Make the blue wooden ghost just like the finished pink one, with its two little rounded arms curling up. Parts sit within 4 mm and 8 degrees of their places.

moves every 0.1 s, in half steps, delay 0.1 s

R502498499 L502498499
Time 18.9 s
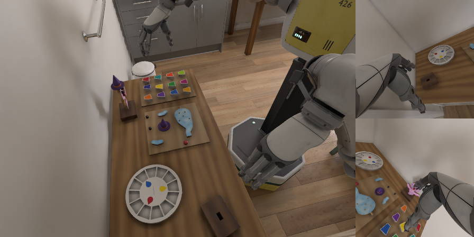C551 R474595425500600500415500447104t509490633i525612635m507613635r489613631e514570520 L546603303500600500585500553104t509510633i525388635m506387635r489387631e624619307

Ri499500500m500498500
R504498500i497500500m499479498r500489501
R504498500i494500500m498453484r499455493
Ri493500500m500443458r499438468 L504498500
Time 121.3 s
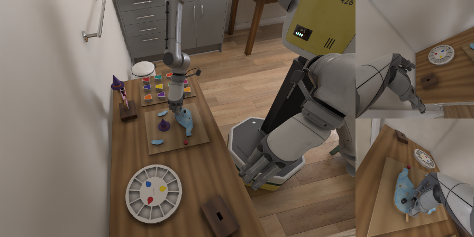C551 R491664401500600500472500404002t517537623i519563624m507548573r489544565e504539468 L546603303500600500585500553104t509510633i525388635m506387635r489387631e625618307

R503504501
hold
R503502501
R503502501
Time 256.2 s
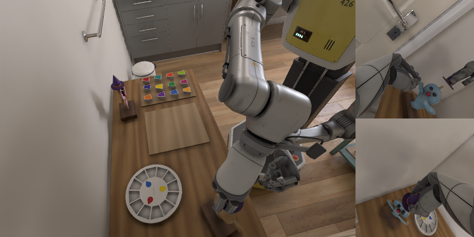C551 R525612286500600500432500427023t515530634i525570636m507570635r489546560e549550392 L556637302411500454454500589000t519449632i526443636m505457629r489453560e668660370

R500496506 Lt502480490
Lt502480490
Lt502480490
Lt502480490
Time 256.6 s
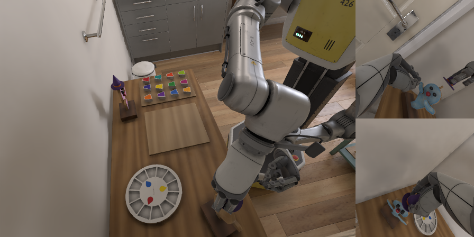C551 R525612287500600500432500427023t515530634i525570636m507570635r489546560e549550392 L556637302411500454454500589000t519449632i526443636m505457629r489453560e668660370

R501500504 Lt502480490
R500504504499500498500 Lt502480490
R498508505 Lt502480490
R497510503499500498500 Lt502480490
R497512503499500498500 Lt502480490
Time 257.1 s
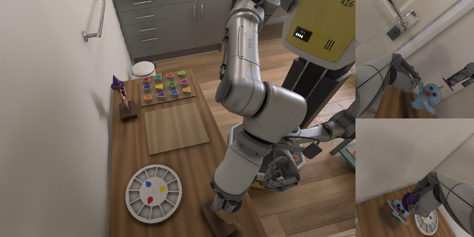C551 R524613287501600500432500427023t515530634i525570636m507570635r489546560e549551392 L556637302411500454454500589000t519449632i526443636m505457629r489453560e668660370

R500512504499500498500 Lt502480490
R500510504 Lt502480490
R502506506 Lt502480490
R502504506 Lt502480490
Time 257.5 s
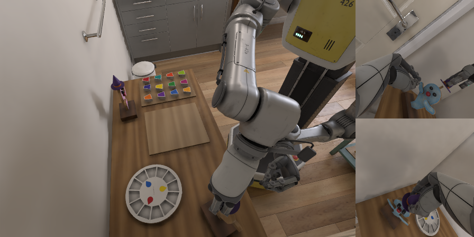C551 R524616286502600500432501427023t515530634i525570636m507570635r489546560e549554392 L556637302411500454454500589000t519449632i526443636m505457629r489453560e668660370

R502502506 Lt502480490
Lt502480490
Lt502480490
Lt502480490
Lt502480490
Lt502480490
R502500506 Lt502480490
Lt502480490
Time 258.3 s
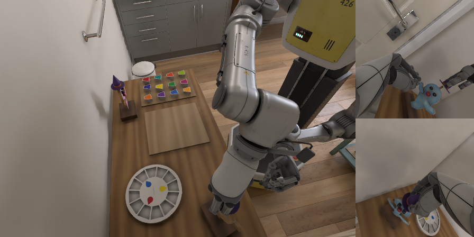C551 R524617286502600500432501427023t515530634i525570636m507570635r489546560e549554392 L556637302411500454454500589000t519449632i526443636m505457629r489453560e668660370

R501500504 Lt502480490
R503500503 Lt502480490
R503502503 Lt502480490
R502502506 Lt502480490
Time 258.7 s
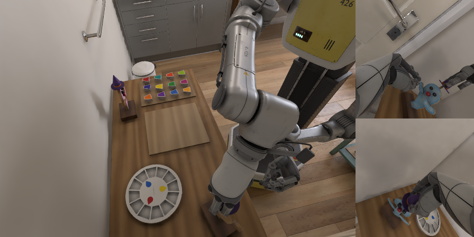C551 R524618286502600500432501427023t515530634i525570636m507570635r489546560e549555391 L556637302411500454454500589000t519449632i526443636m505457629r489453560e668660370

R502504506 Lt502480490
R502504506 Lt502480490
R502504506 Lt502480490
R501504504 Lt502480490
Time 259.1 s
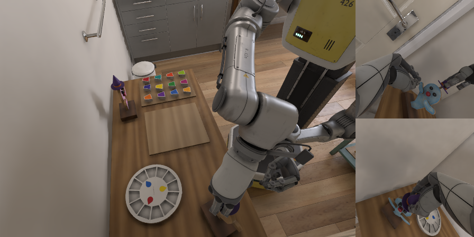C551 R524619286502600500432501427023t515530634i525570636m507570635r489546560e549555391 L556637302411500454454500589000t519449632i526443636m505457629r489453560e668660370

R501506504 Lt502480490
R501506504 Lt502480490
R502504506 Lt502480490
R500504506 Lt502480490
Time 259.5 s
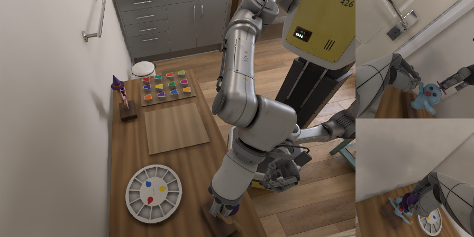C551 R524621286502600500432501427023t515530634i525570636m507570635r489546560e550556391 L556637302411500454454500589000t519449632i526443636m505457629r489453560e668660370

R500504506 Lt502480490
R500504504 Lt502480490
R501504504 Lt502480490
R502504506 Lt502480490
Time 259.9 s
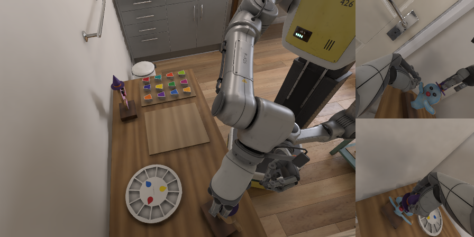C551 R524622286502600500432501427023t515530634i525570636m507570635r489546560e550557391 L556637302411500454454500589000t519449632i526443636m505457629r489453560e668660370

R502504506 Lt502480490
R501498504t502510498i499492498m500498500 Lt502480490
R501498504 Lt502480490
Lt502480490
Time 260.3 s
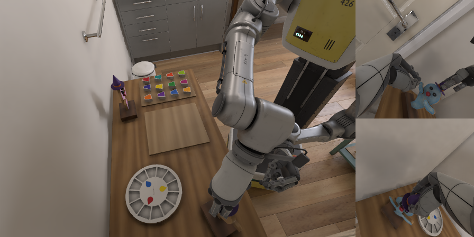C551 R524622286502600500432501427023t515530634i525570636m507570635r489546560e550558391 L556637302411500454454500589000t519449632i526443636m505457629r489453560e668660370

Ri499492497 Lt502480490
Lt502480490
Lt502480490
Lt502480490
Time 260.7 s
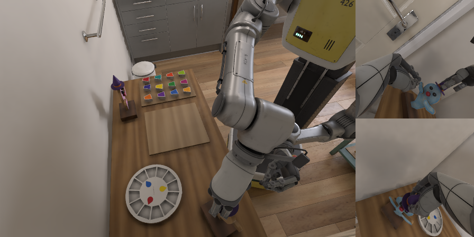C551 R524622286502600500432501427023t515530634i526570635m507570635r489546560e550558391 L556637302411500454454500589000t519449632i526443636m505457629r489453560e668660370

R502502506 Lt502480490
R502504506 Lt502480490
R502506506t502511497 Lt502480490
R502508506t502513497i499492498m500497499 Lt502480490
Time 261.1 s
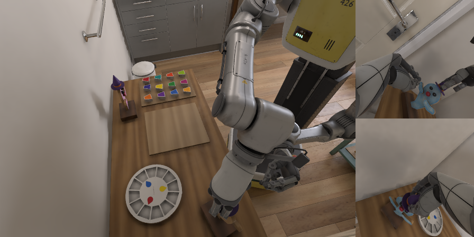C551 R524622286502600499432501427023t515530634i526570635m507570635r489546560e550558391 L556636302411500454454500589000t519449632i526443636m505457629r489453560e668660370

Rt502512497 Lt502480490
R501510504 Lt502480490
Lt502480490
Lt502480490
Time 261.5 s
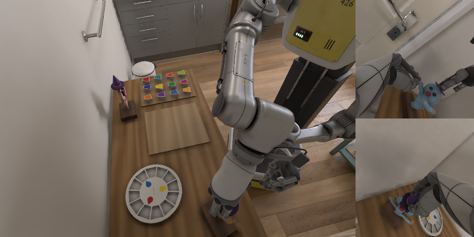C551 R524623286502600499432501427023t515530634i526570635m507570635r489546560e550558391 L556636302411499454454500589000t519449632i526443636m505457629r489453560e668660370

Lt502480490
R502508506 Lt502480490
Lt502480490
Lt502480490
Lt502480490
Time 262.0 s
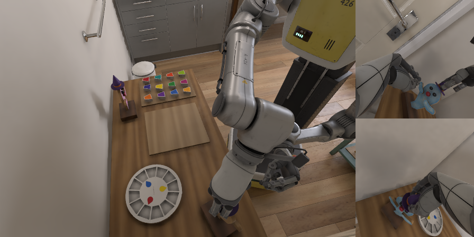C551 R524623286502600499432501427023t515531634i526570635m507569635r489546560e550558391 L556636302411500454454500589000t519449632i526443636m505457629r489453560e668660370

Lt502480490
Rt501508498i499494498m500498499 Lt502480490
R502504506t500502500i500498500m500499500 Lt502480490
R502500506t500499500i500501500m500501500 Lt502480490
Lt502480490
R500498506i500501500m500501500 Lt502480490
Rt500499500i500501500m500502500 Lt502480490
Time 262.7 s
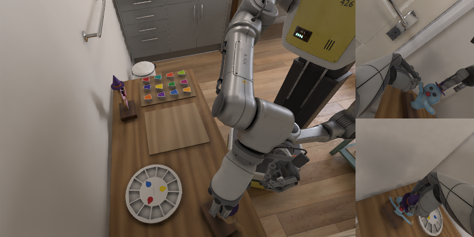C551 R524622287502600500432501427025t515529634i526571635m507570634r489546560e550557391 L556637302411500454454500589000t519449632i526443636m505457629r489453560e668660370

Rt500497500i500503500m500504500 Lt502480490
Ri500503500 Lt502480490
Rt500497500i500503500 Lt502480490
Ri500503500 Lt502480490
